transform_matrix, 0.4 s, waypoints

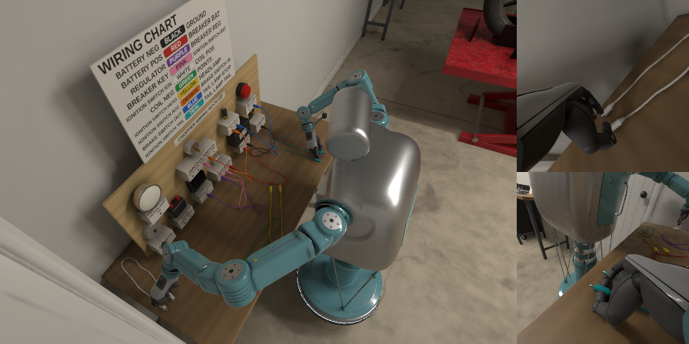R 292 -310 803, -54 -10 -84, -19 98 0, 1, tips 18 34 106, 19 57 108, 6 44 63. L 514 592 834, -5 0 -100, -14 -99 0, 10, tips 18 -29 106, 18 -65 108, 6 -44 74. Base. Camera 15 678 1927, 35 -52 -78, -87 -49 -6
right matrix: -0.821 -0.191 -0.538 0.292 -0.162 0.982 -0.101 -0.310 0.547 0.004 -0.837 0.803; gripper: 0.001; thumb: 0.018 0.034 0.106; index: 0.019 0.057 0.108; middle: 0.006 0.044 0.063
left matrix: 0.989 -0.140 -0.051 0.514 -0.140 -0.990 0.004 0.592 -0.051 0.004 -0.999 0.834; gripper: 0.010; thumb: 0.018 -0.029 0.106; index: 0.018 -0.065 0.108; middle: 0.006 -0.044 0.074
base: 0.000 0.000 0.000

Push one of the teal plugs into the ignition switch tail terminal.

right matrix: -0.803 -0.356 -0.478 0.293 -0.285 0.934 -0.217 -0.306 0.523 -0.038 -0.851 0.845; gripper: 0.000; thumb: 0.019 0.036 0.105; index: 0.019 0.053 0.106
left matrix: 0.989 -0.140 -0.051 0.514 -0.140 -0.990 0.004 0.593 -0.051 0.004 -0.999 0.834; index: 0.018 -0.064 0.107
